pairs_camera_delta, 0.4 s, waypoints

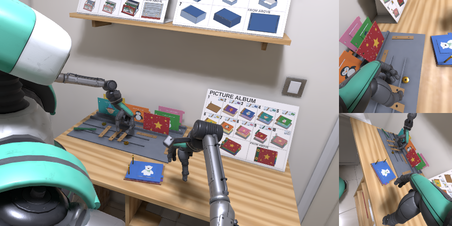R 29 179 782, -8 90 44, -39 -43 81, 86, tips 16 -4 124, 24 97 126, 6 97 125, -10 41 66, -21 39 60. L -224 83 1141, -23 97 6, -88 -17 -45, 29, tips 15 -25 124, 24 -68 125, 6 -69 125, -10 -40 66, -21 -39 59. Base. Camera 679, 8 -89 -45

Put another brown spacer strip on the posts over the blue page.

R: position x=+0 y=+0 z=+0 grip=-1 thumb thumb_x=+0 thumb_y=+0 thumb_z=+0 index index_x=+0 index_y=+0 index_z=+0 middle middle_x=+0 middle_y=+0 middle_z=+0 ring ring_x=+0 ring_y=+0 ring_z=+0 little little_x=+1 little_y=+0 little_z=+0 | L: position x=-74 y=-12 z=+53 rotation rx=+12.5 ry=+29.0 rz=+0.7 grip=-1 thumb thumb_x=+0 thumb_y=+0 thumb_z=+0 index index_x=+0 index_y=+0 index_z=+0 middle middle_x=+0 middle_y=+0 middle_z=+0 ring ring_x=+0 ring_y=+0 ring_z=+0 little little_x=+0 little_y=+0 little_z=+0 | base forward=+0 left=+0 turn_left=+0.0
